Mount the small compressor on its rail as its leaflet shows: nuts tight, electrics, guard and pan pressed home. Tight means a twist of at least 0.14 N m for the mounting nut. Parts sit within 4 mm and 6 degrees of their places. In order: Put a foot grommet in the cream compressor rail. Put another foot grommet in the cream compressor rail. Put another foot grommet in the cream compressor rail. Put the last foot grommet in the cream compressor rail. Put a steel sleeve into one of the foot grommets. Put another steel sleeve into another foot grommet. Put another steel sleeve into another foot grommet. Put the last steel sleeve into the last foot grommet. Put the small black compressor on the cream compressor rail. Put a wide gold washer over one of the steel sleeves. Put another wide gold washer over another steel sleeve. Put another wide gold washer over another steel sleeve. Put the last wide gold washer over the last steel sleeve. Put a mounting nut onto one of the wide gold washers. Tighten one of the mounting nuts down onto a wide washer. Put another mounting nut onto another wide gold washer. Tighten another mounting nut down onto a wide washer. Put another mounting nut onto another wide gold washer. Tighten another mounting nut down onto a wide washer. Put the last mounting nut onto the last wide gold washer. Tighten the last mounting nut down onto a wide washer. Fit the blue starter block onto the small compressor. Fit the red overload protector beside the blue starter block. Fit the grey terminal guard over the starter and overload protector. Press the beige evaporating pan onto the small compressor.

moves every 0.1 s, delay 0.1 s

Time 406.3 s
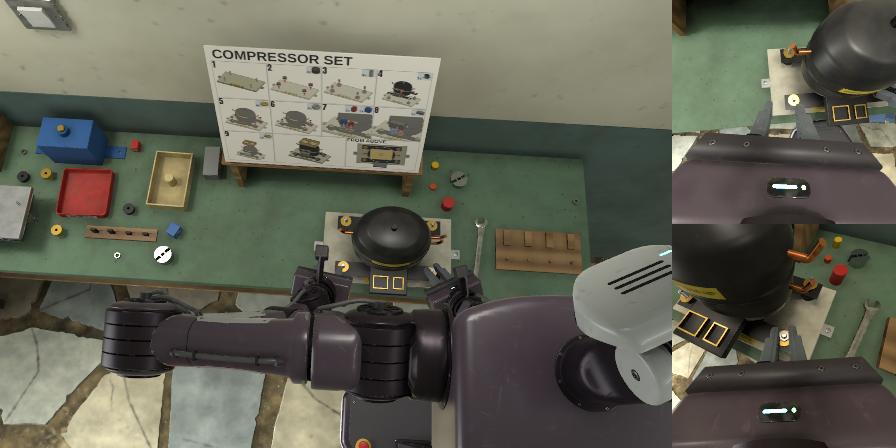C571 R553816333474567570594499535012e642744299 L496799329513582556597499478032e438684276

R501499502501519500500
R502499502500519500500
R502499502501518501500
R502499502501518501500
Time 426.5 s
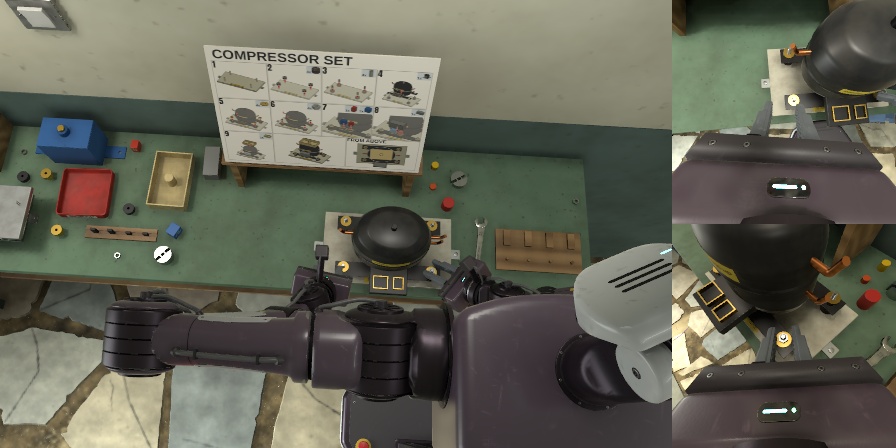C571 R552816333441567545560499580021e659729310 L496799329513582556597499478032e438684276

R500499499500482500500
R500500499500482500500
R500500498500482500500
R500500498500482500500
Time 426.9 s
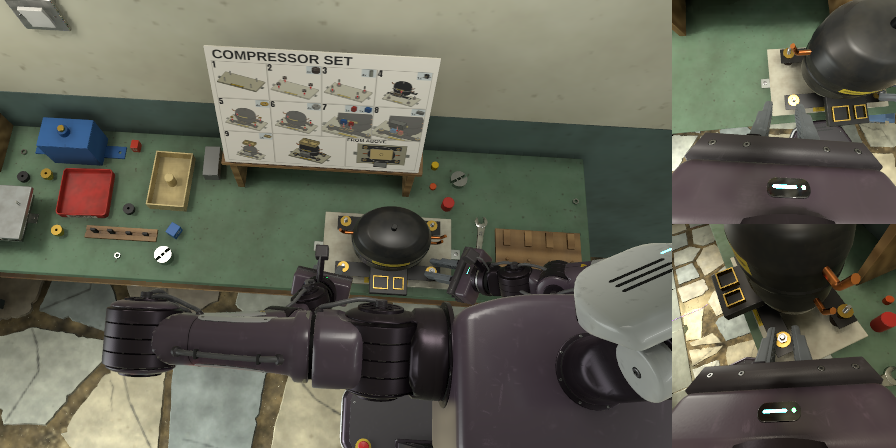C571 R552817333431567527535499594021e660723315 L496799329513582556597499478032e438684276

R500499498500482500500e494485516
R501499498500482500500
R501499499500481500500
R501499499500481500500
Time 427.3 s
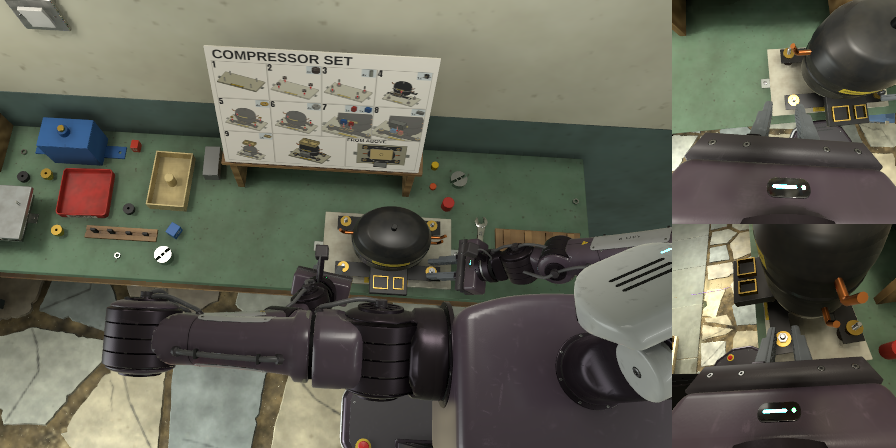C571 R551816333426567506507499600021e657717322 L496799329513582556597499478032e438684276

R501499498500482500500
R501499498499482500500
R501500498499484500500
R501500498500487500500
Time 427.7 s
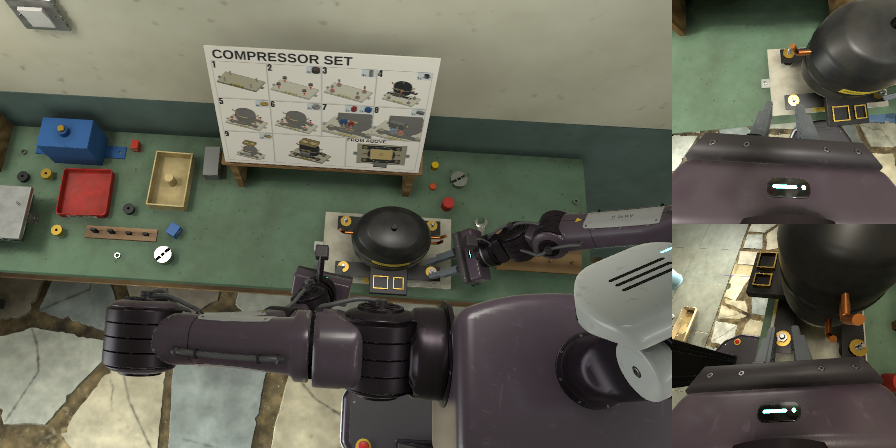C571 R552816332427567486481500598021e651713327 L496799329513582556597499478032e438684276

R501499498500492500500
R501499499500497500500
hold
hold
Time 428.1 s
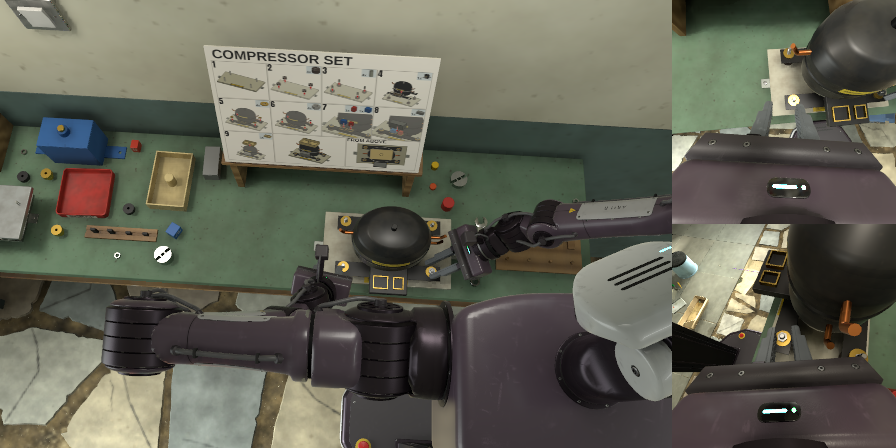C571 R552816332428567480473500596021e649712328 L496799329513582556597499478032e438684276

R501499499501500500497
hold
R501500500500500500500
hold
R500499499500500500497
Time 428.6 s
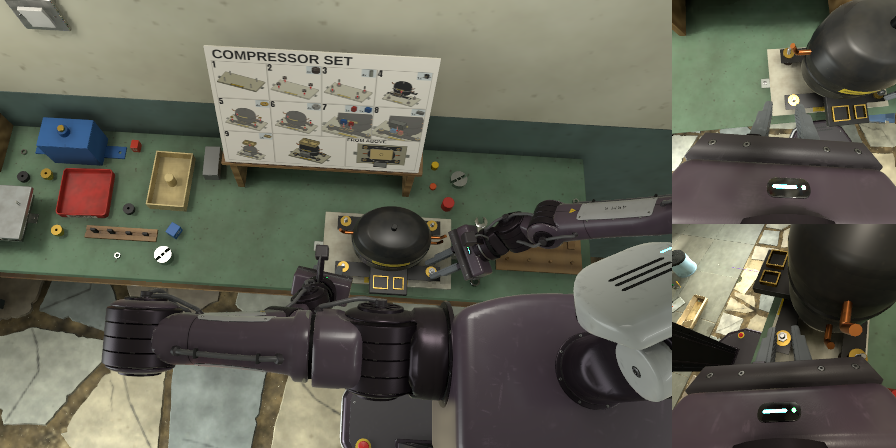C571 R552816332429567480473499596018e649712328 L496799329513582556597499478032e438684276

hold
R500499501500500500497
hold
R501500502501501500497
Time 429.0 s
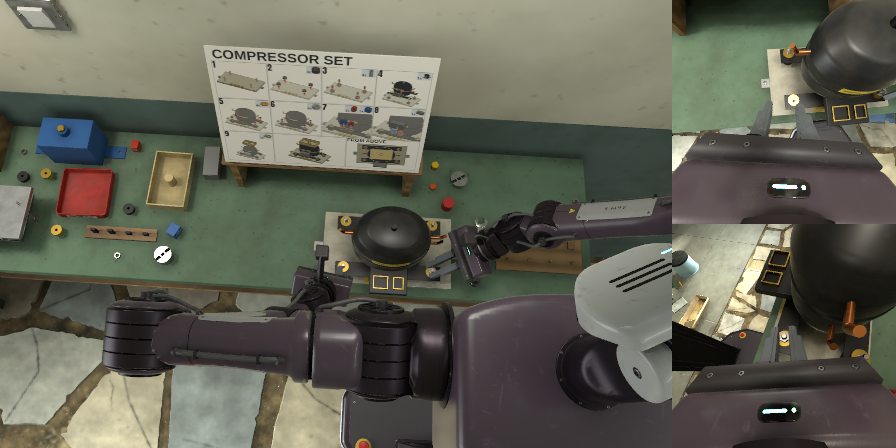C571 R552816332429567480473500596013e649712329 L496799329513582556597499478032e438684276

hold
R501500502501501500497
R501500502501504500500
R500500502501509501500
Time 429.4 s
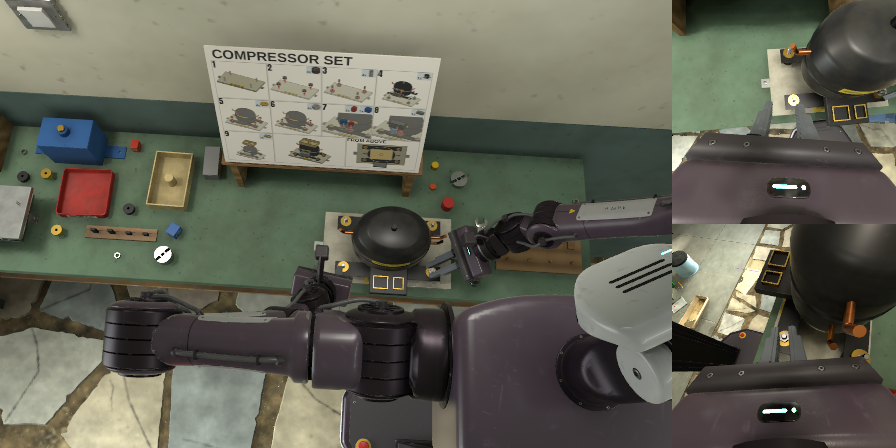C571 R552816332429567480474500596012e650712328 L496799329513582556597499478032e438684276

R500500502501514501500
R500500503501517500500
R500500503501518500500
R501500503500519500500
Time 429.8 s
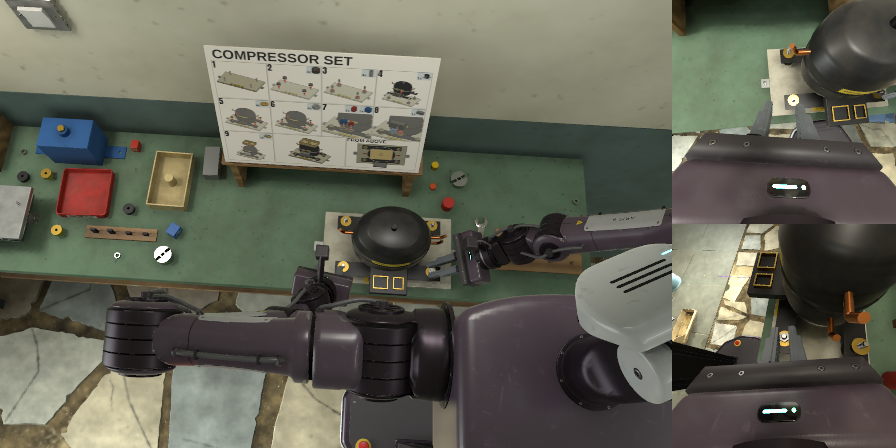C571 R552816332426567496495500600012e656716323 L496799329513582556597499478032e438684276

R501500503500519500500
R501500503501519500500
R501500503501519500500
R501500503500518501500
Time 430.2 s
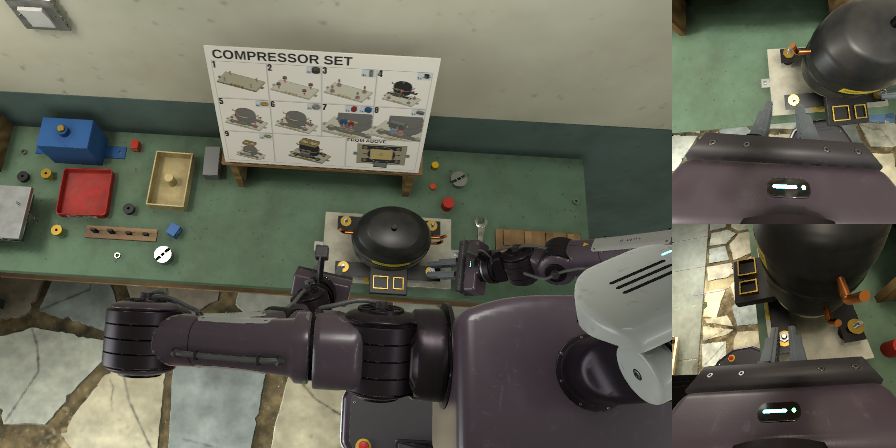C571 R552816332428567518523499597012e660721317 L496799329513582556597499478032e438684276

R501500503500518501500
R501500503500519500500
R501500502500519500500
R501500502501519500500e493514491
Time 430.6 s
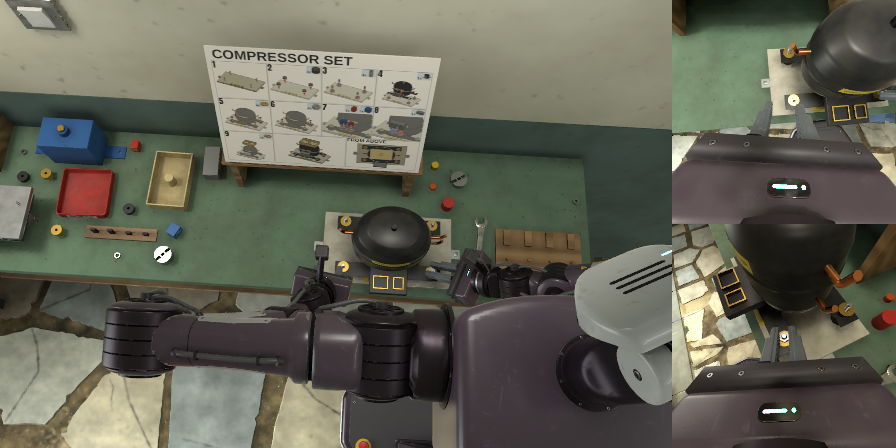C571 R552816333434567534546500589012e660726312 L496799329513582556597499478032e438684276

R501500502501518500500
R501500502500518501500
R501500502500519501500
R501500502500519500500
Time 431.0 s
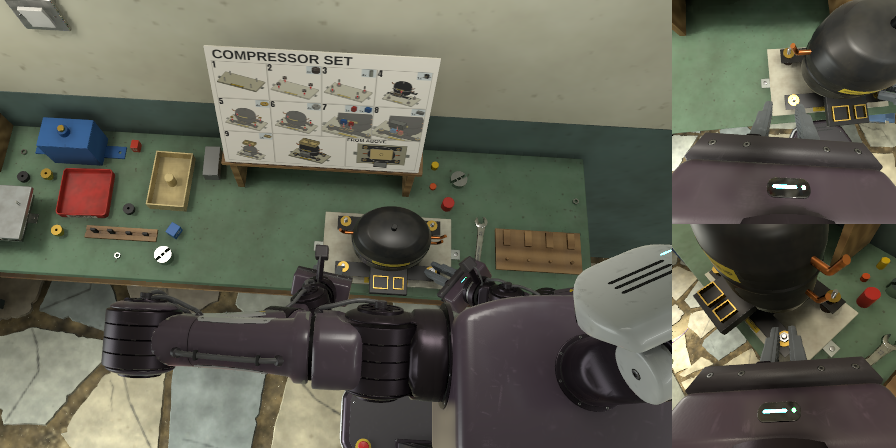C571 R552816333447567552569499572012e657732308 L496799329513582556597499478032e438684276

R501500502500518500500
R501499502501518501500
R501499502501518501500
R501499502500518500500
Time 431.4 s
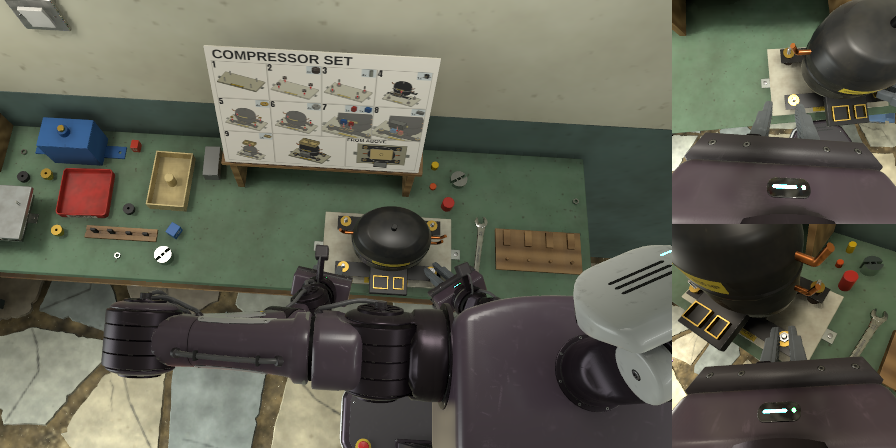C571 R552816333464567565587499550012e649740303 L496799329513582556597499478032e438684276

R501499502500518500500
R501499502501519501500
R501499502501519501500
R501499502500518501500
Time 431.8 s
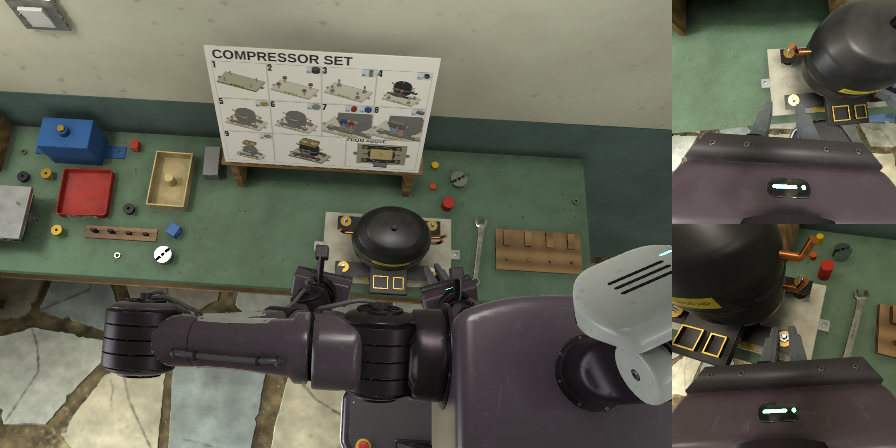C571 R553816333486567573598499520012e633746299 L496799329513582556597499478032e438684276

R501499502501518501500
R501499501501518501500
R501499501501516501500
R501500501501513501500
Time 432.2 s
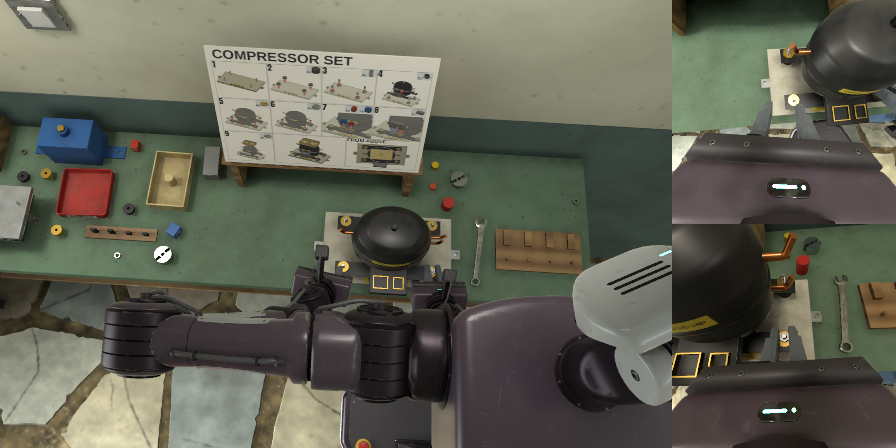C571 R553816333507567574600499492012e619748295 L496799329513582556597499478032e438685276

R500500501500508501500
R500500501500503501500
hold
hold
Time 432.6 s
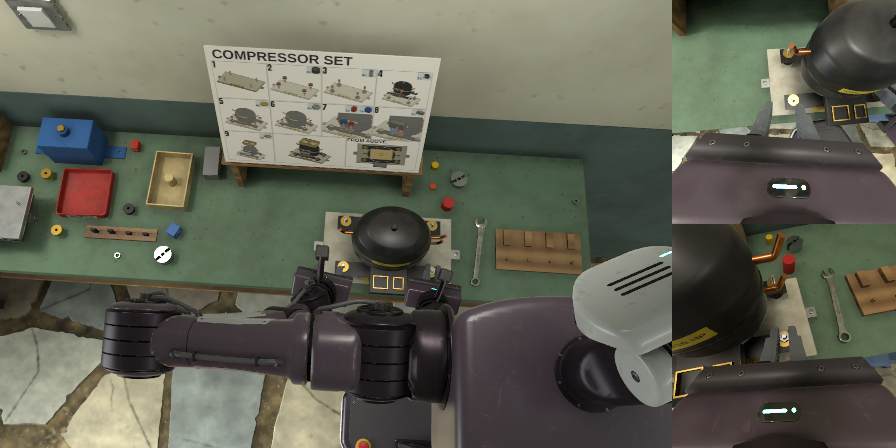C571 R553816333514567573598500481012e615748294 L496799329513582556597499478032e438685276

R500499501e499497505
R500498501e498495509
R500497501e498495509
R500496501e498496508
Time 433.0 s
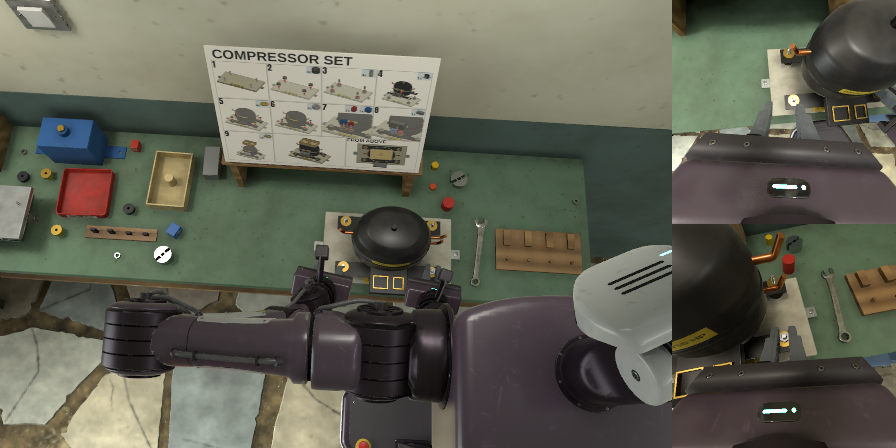C571 R553816333514567573598500481012e615747296 L496799329513582556597499478032e438685276

hold
R500496501
hold
hold
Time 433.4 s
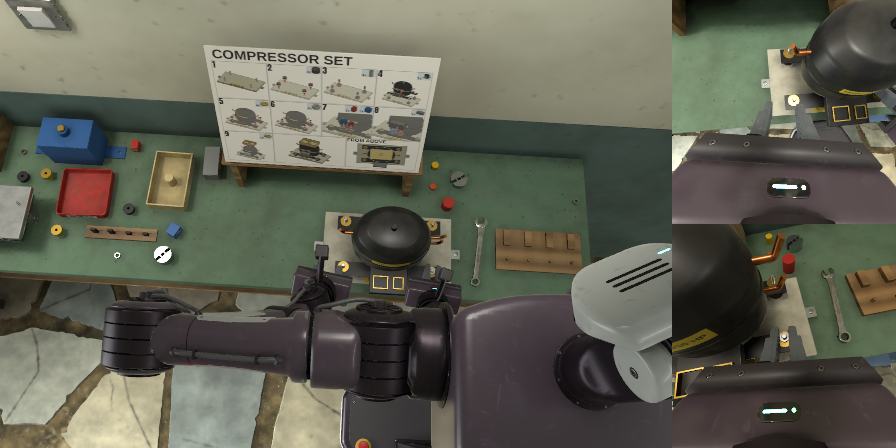C571 R553816333514568572598500482012e615746298 L496799329513582556597499478032e438684276

R500498501
R500500501e498498503
hold
hold
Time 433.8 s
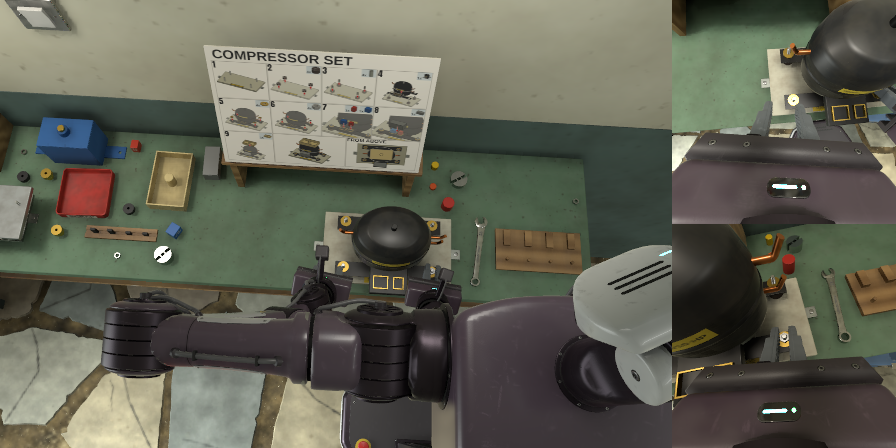C571 R553816333514567573598500481012e615746298 L496799329513582556597499478032e438684276

hold
hold
R500500501501499500509
hold
hold
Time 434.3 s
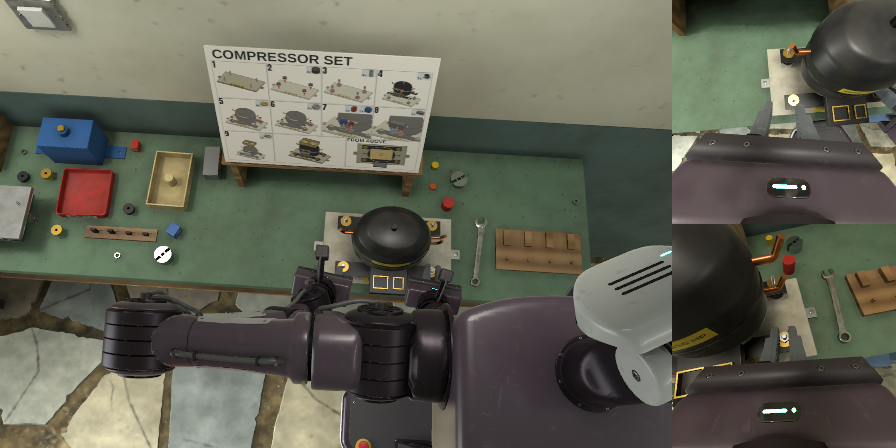C571 R553816333514567573598500482012e615746299 L496799329513582556597499478032e438685276

R500500501500500500500
hold
hold
R501499498501499500500
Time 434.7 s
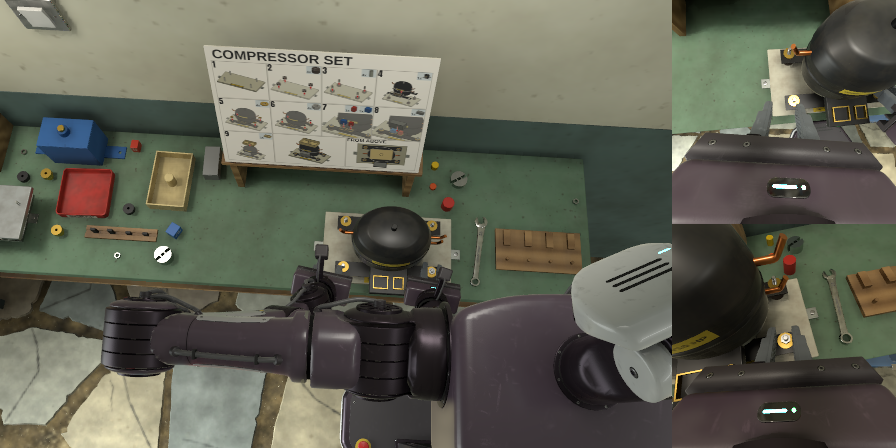C571 R553817334514567573598500482021e615746299 L496799329513582556597499478032e438685276

R501498499501495500500
R501498499500490500500
R501499499500485500500
R500499499500483500500
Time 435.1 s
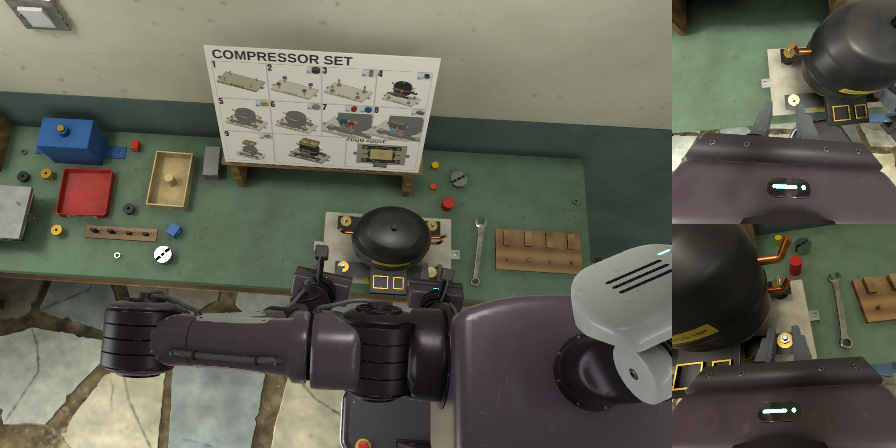C571 R553816334503567575600499496021e622746300 L496799329513582556597499478032e438685276

R500499499500482500500
R500499499500481500500
R499499499500481501500
R499499499500482501500
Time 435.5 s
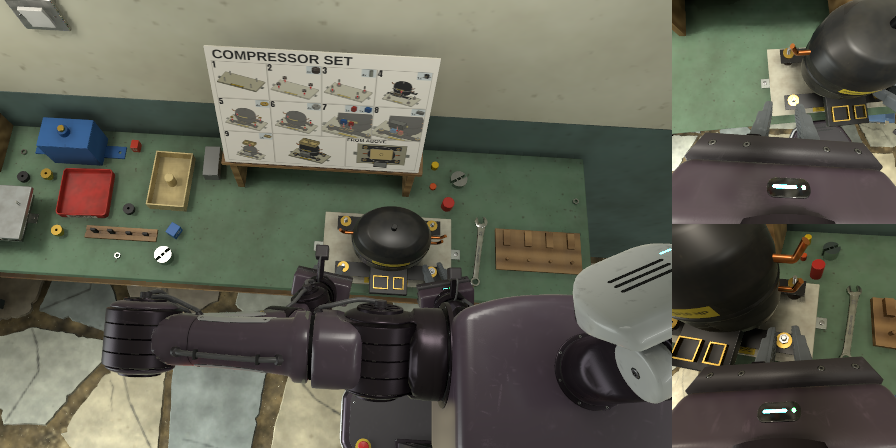C571 R553816334482567573597499524021e636743303 L496799329513582556597499478032e438684276

R500500498500482500500
R500500499500482500500
R500500499500482500500
R500500499500481500500
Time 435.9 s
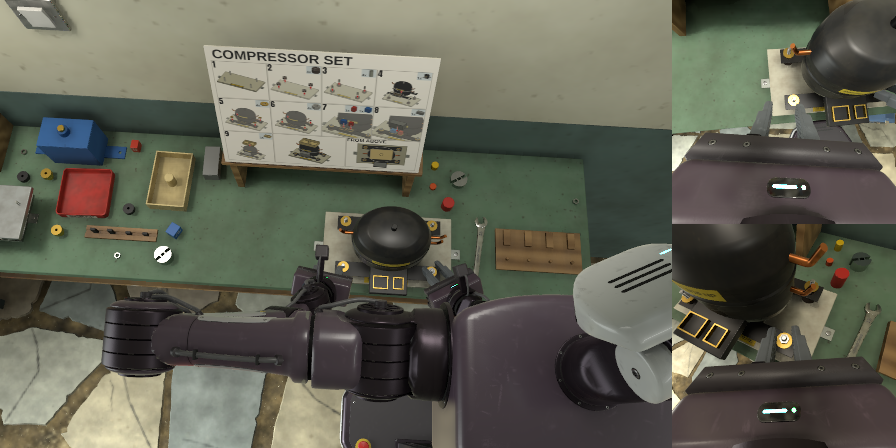C571 R552816334464567565587499550021e648738306 L496799329513582556597499478032e438684276

R500500498500481500500
R501499498499482500500
R500499498499482501500e514482513
R500500499500482501500e510482514
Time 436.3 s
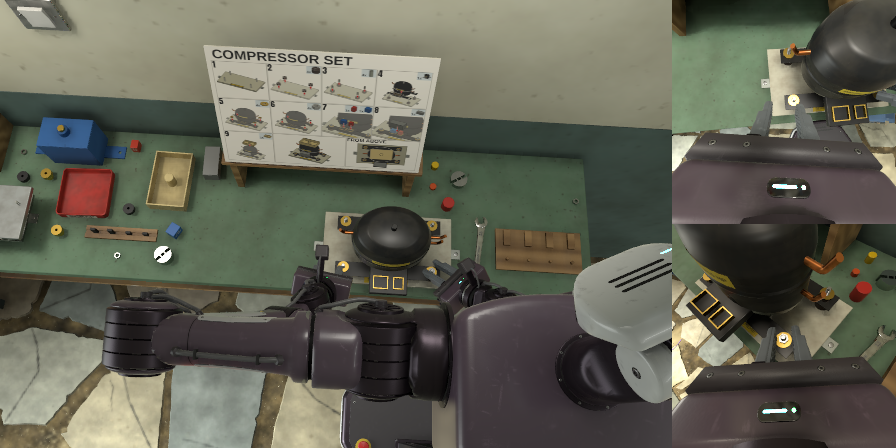C571 R552816334447567552569499572021e655731311 L496799329513582556597499478032e438684276

R500500498500482500500
R500499498500482500500
R501499498500481500500
R501500499500481500500
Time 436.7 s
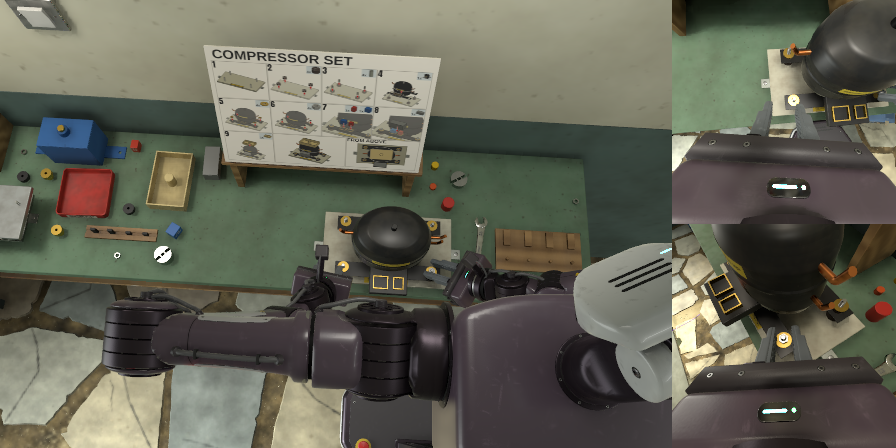C571 R552816333434567535546499589021e658724316 L496799329513582556597499478032e438684276

R501500499500482500500e501488509
R500499499500482500500e499489509
R500499498500482500500
R500499499500482500500
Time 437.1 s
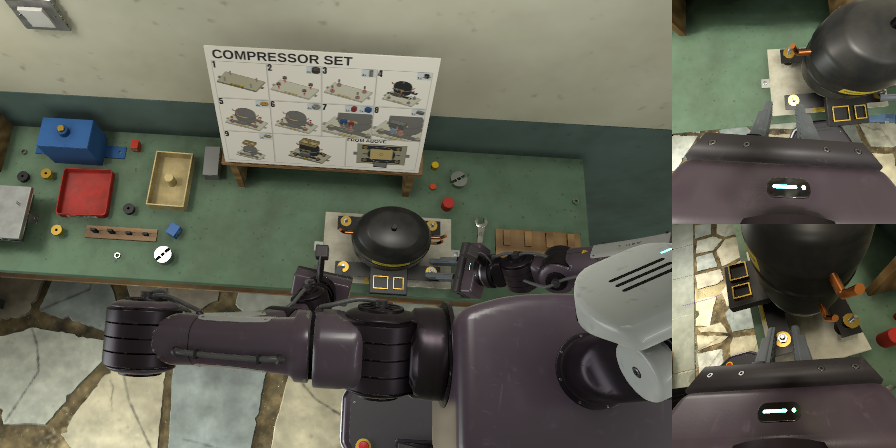C571 R552816333427567515519499598021e658718320 L496799329513582556597499478032e438684276

R500499498500482500500e495493508
R501500498500482499500e494495506
R502499498500482500500
R501499499500482500500
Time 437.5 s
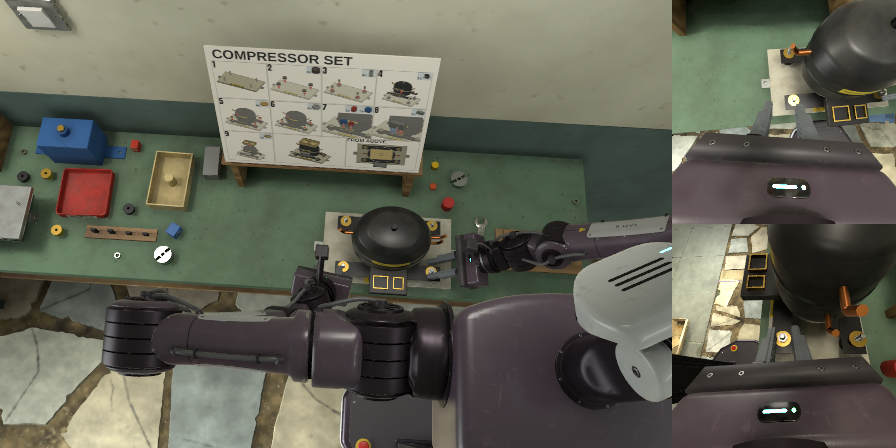C571 R551816333426567494491499600021e655715324 L496799329513582556597499478032e438684276

R501500498500485500500
R500499499500488500500
R501499499500493500500
hold
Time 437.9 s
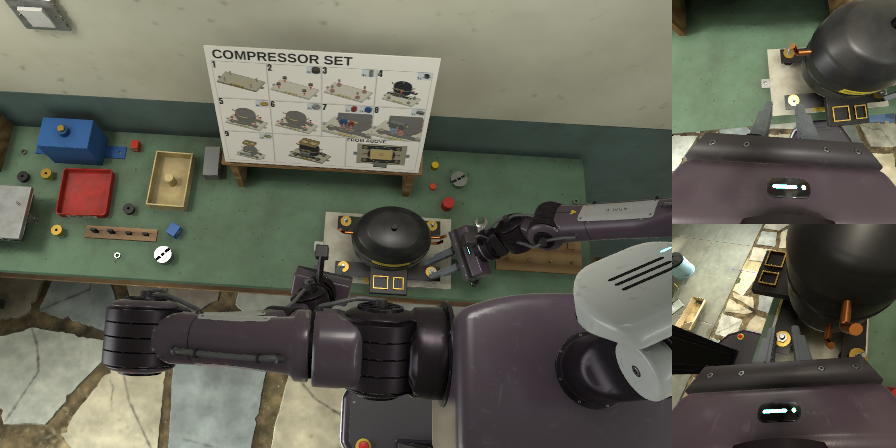C571 R551816332428567481473499596021e650712328 L496799329513582556597499478032e438684276

hold
R501499498500500500497
hold
R500500499
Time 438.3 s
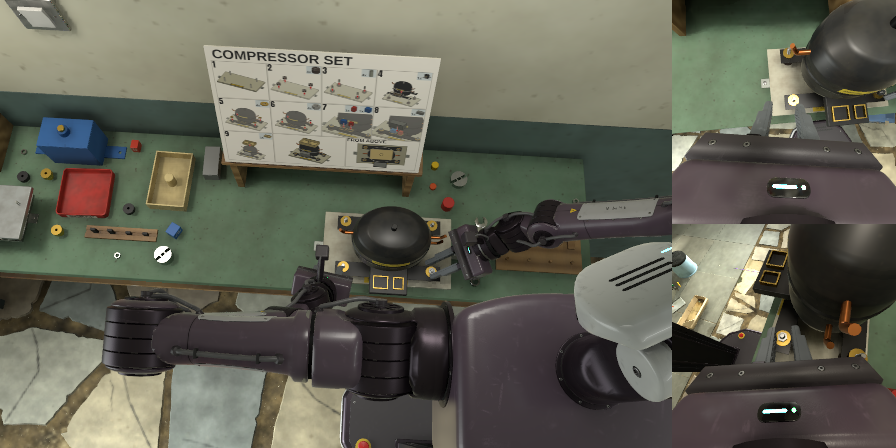C571 R552816332428567480473499596021e650712328 L496799329513582556597499478032e438684276

hold
hold
R501499500500500500497
hold
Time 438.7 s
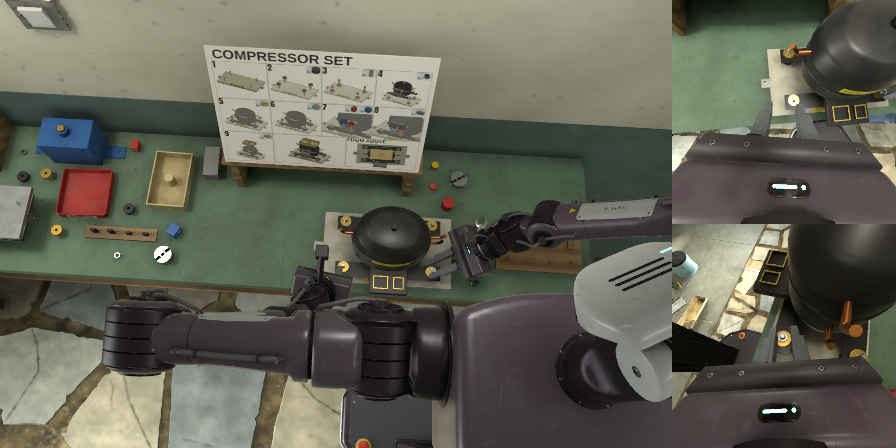C571 R552816332429567480473500596015e650712328 L496799329513582556597499478032e438684276

R501499501501500500497
hold
R500499502501501500497
hold
R500499502500500500497
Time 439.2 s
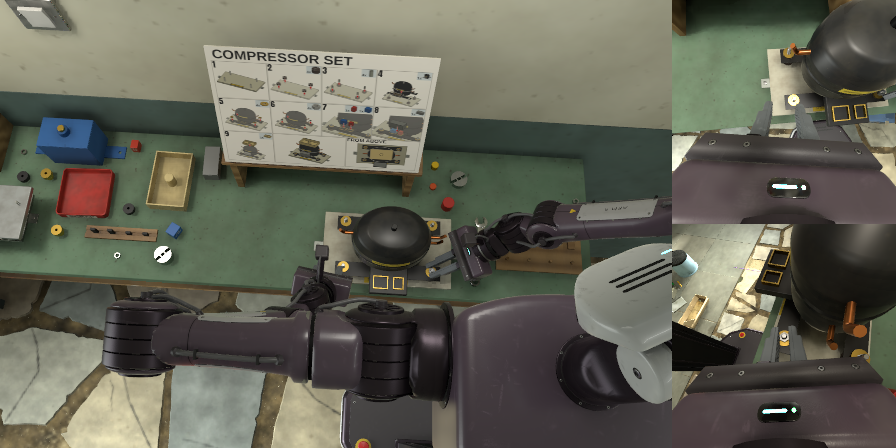C571 R552816332429567480473500596012e650712328 L496799329513582556597499478032e438684276

R500499502500501501500
R500499502501506501500
R500499503501511500500
R500499503501515500500
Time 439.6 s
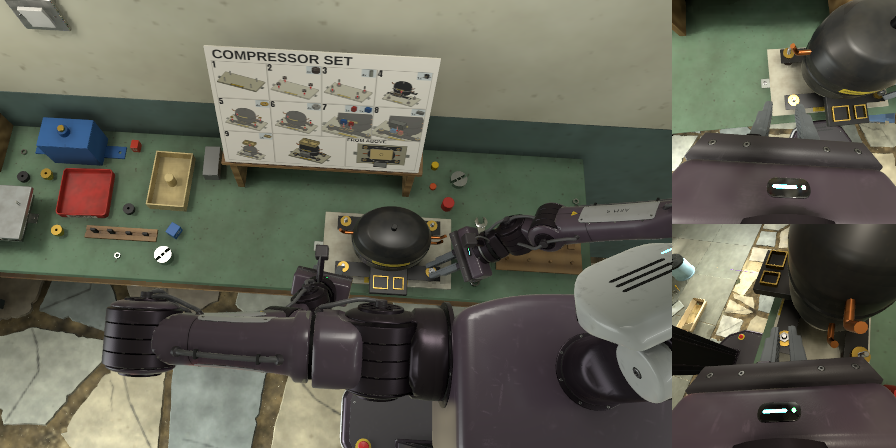C571 R552816332427567485480500598012e652713326 L496799329513582556597499478032e438684276

R500499503501518500500
R500499503501519501500
R500499503501519501500
R500499503500518500500
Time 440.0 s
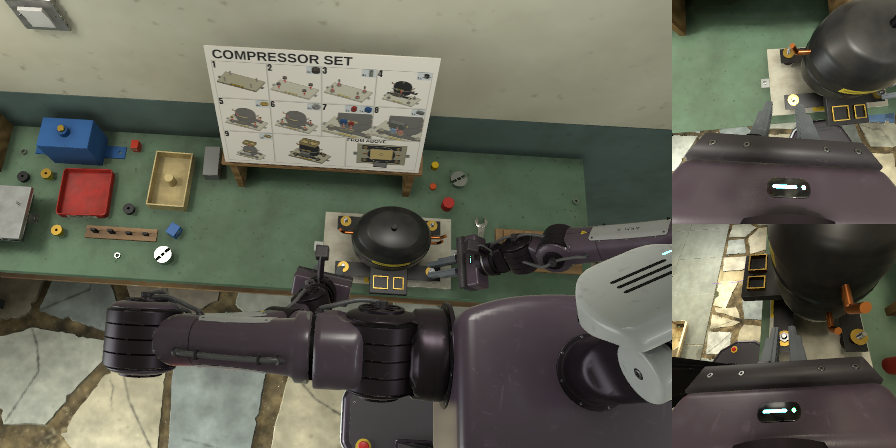C571 R552816332426567506508499600012e658718320 L496799329513582556597499478032e438684276

R500499503500518500500
R500499503501519501500
R500499503501519501500
R500499503500519501500
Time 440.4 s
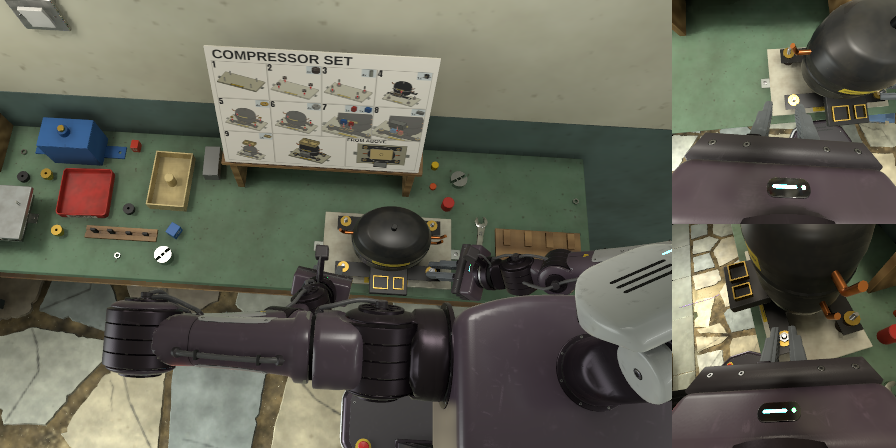C571 R552816332431567527536499593012e660724314 L496799329513582556597499478032e438684276

R500499503500518501500
R501499503500518501500
R501499503501519500500
R501499503501519500500
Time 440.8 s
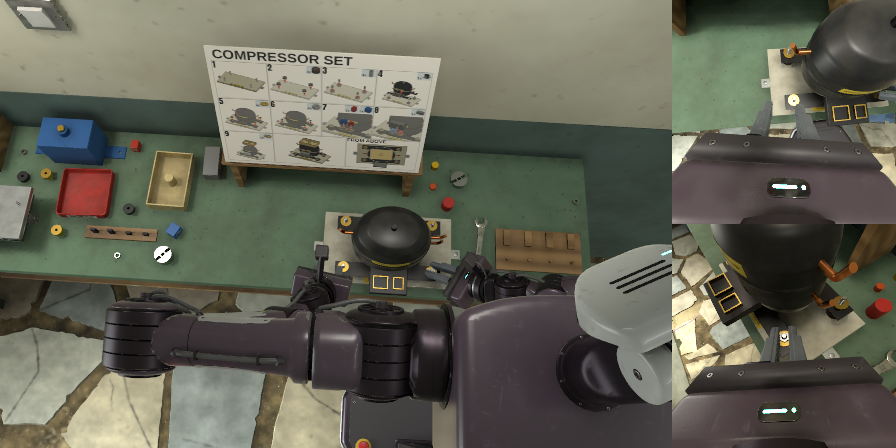C571 R552816333441567545560499580012e659730308 L496799329513582556597499478032e438684276

R501499503500518501500
R501499503500518501500
R501499502501519501500
R501499502501519501500
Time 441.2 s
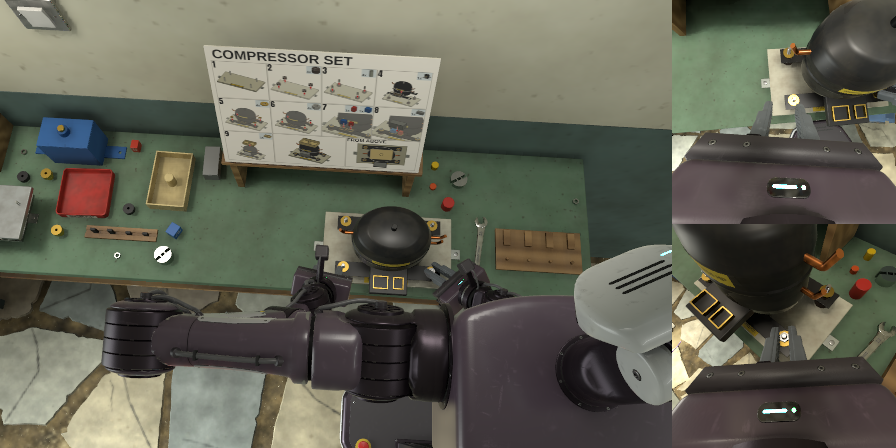C571 R552816333456567560580499560012e653737303 L496799329513582556597499478032e438684276

R501499502501518501500
R501499502500518501500e475512495
R501499502500518501500e473511496
R501499502501518500500e471512493
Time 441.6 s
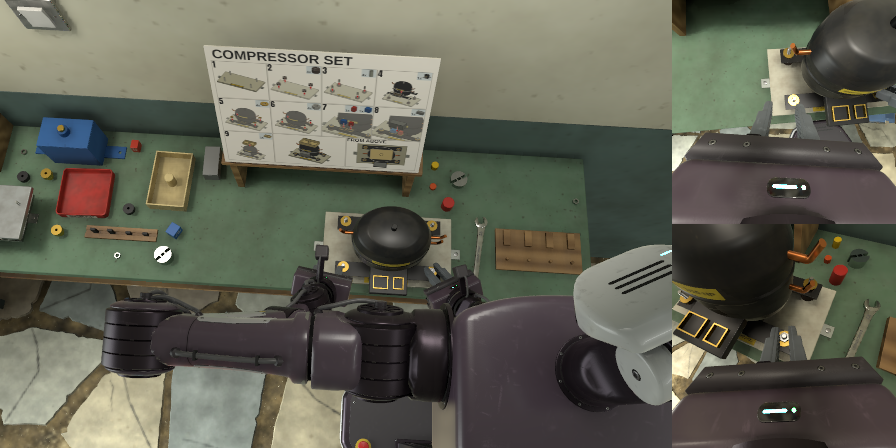C571 R553816333474567569594499535012e643743300 L496799329513582556597499478032e438684276

R501499502501518500500e469511492
R501499502501519501500e468508493
R501499502501519501500
R501499502500518501500
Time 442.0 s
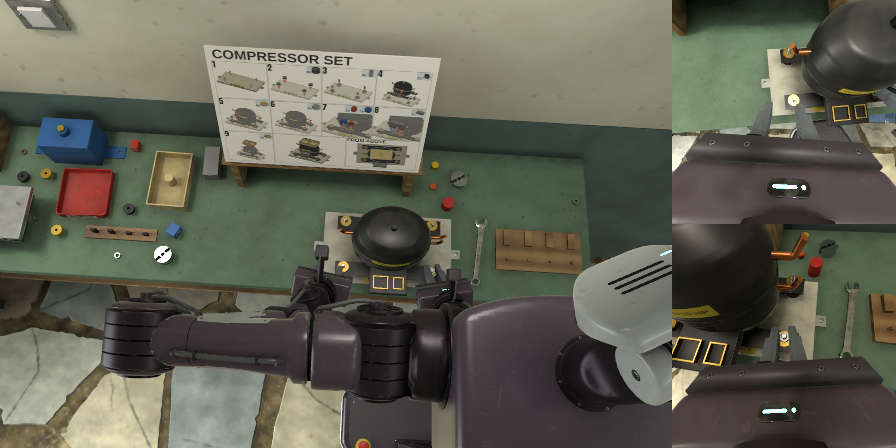C571 R553816333496567574600499507012e628747297 L496799329513582556597499478032e438684276

R501499502500517501500
R501499502501515501500
R501499502501512501500e475499498
R501499502501507501500e486498502
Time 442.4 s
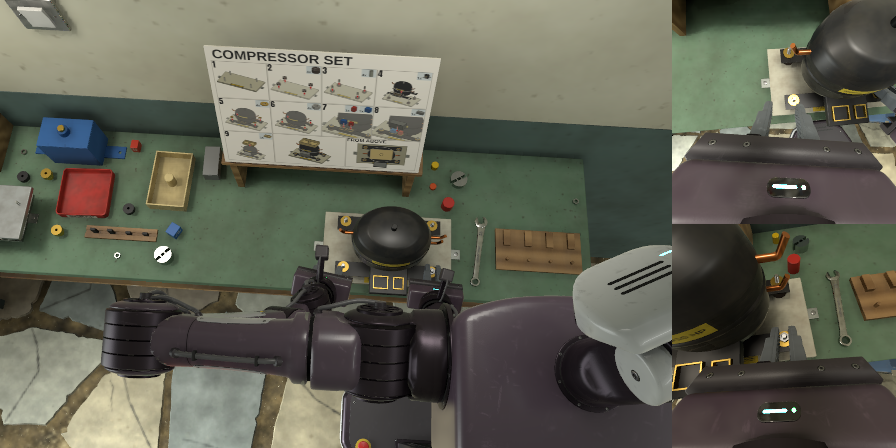C571 R553816333513567573599499483012e616748294 L496799329513582556597499478032e438685276

R500499502
hold
R500499502501499500500
hold
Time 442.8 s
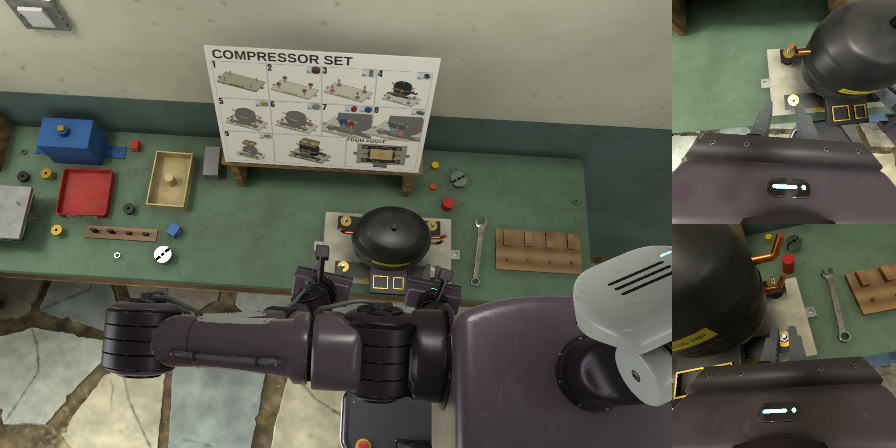C571 R553816333514567573598499481012e615748294 L496799329513582556597499478032e438685276

R500499502501499500509
hold
hold
hold
hold
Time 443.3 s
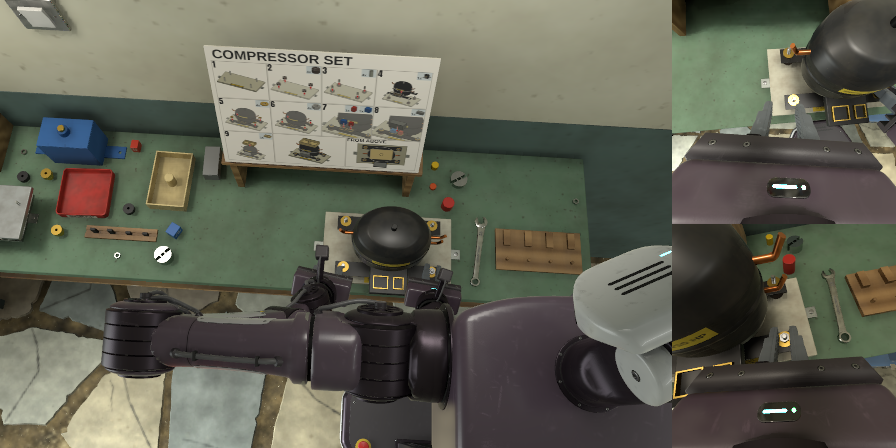C571 R553816334514567573598499482021e615748295 L496799329513582556597499478032e438685276

hold
hold
R501499498500495500500
R500499498500490500500
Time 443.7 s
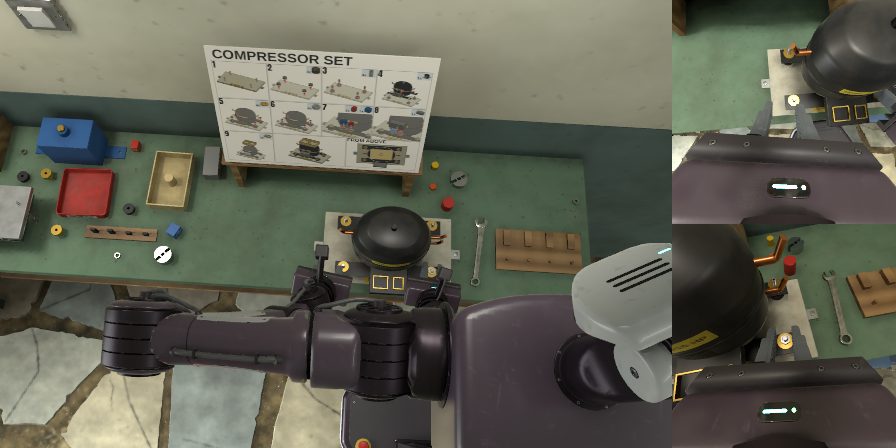C571 R553816334511567574599499485021e617748295 L496799329513582556597499478032e438684276

R501499499500486500500
R500499499500483501500
R500499499500482501500
R500499499500481500500
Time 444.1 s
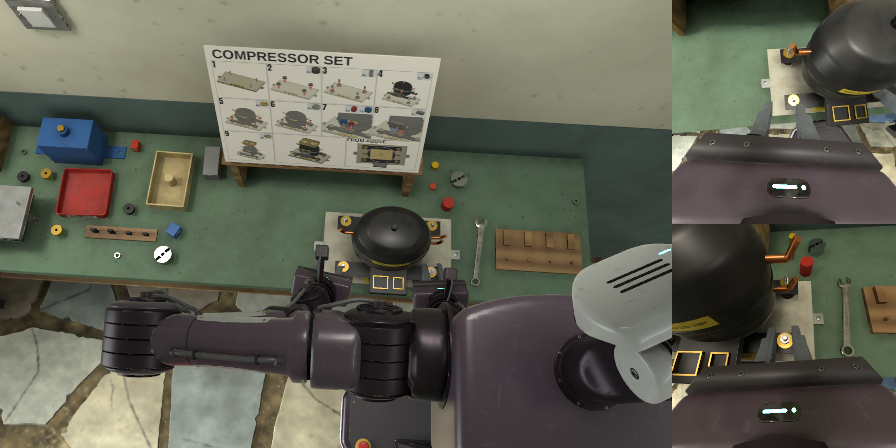C571 R553816334493567574600500510021e630747298 L496799329513582556597499478032e438685276

R500499499500481500500
R500499499500482501500
R500499499500482500500
R500499499500482500500
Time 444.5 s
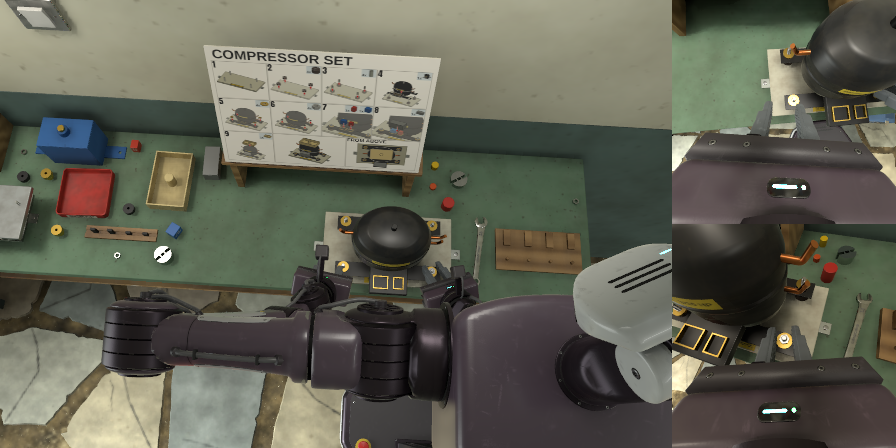C571 R552816334473567569593499537021e644742301 L496799329513582556597499478032e438684276

R500500499500482501500
R500500498500481500500
R500499498500481500500
R500499499500482500500
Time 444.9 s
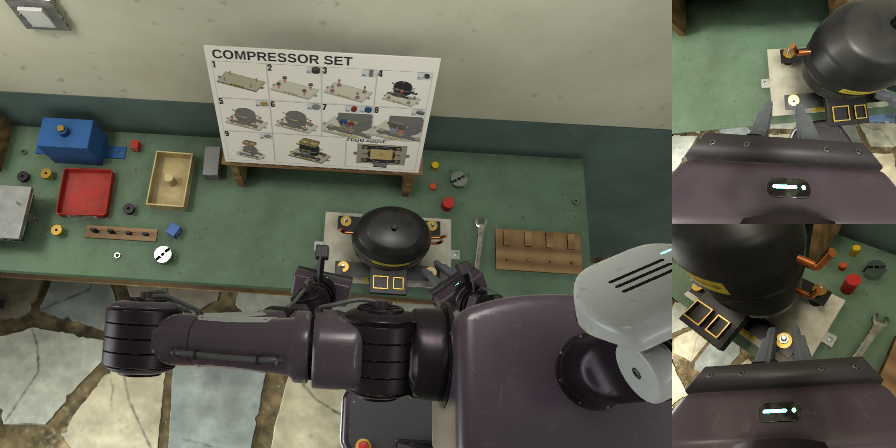C571 R552816334454567559578499562021e654736305 L496799329513582556597499478032e438684276

R500500499500482500500
R501500499500482500500
R501500498500482500500
R500499498499481501500
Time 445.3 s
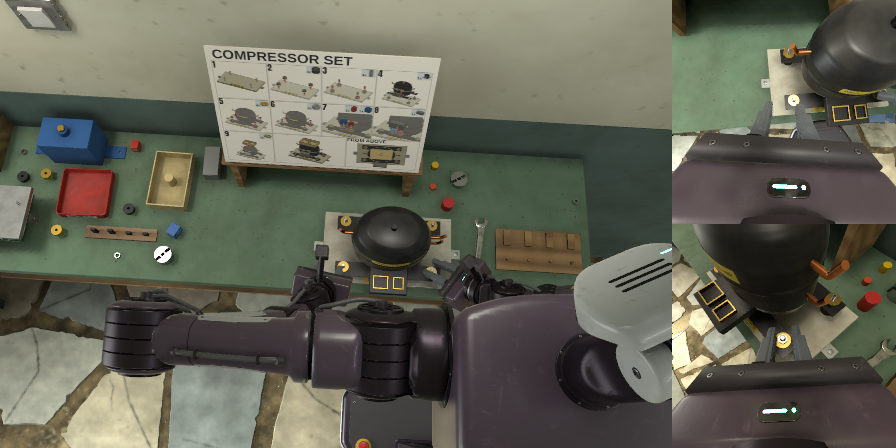C571 R552816333440567544558499581021e659729310 L496799329513582556597499478032e438684276

R501499498499481500500
R500500499500482500500
R500500499500482500500e497485516
R500499499500482500500
